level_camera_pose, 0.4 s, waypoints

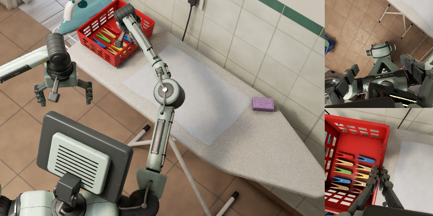R -8 1433 1227, 15 94 32, 77 9 -63, 2. L -199 1179 763, 0 100 0, 99 0 10, 116. Camera 2397, 6 84 54, 100 -7 0
R498858557515594532577509437002 L450795441500600500599500510116

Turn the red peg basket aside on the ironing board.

R498861557515594532577509437000
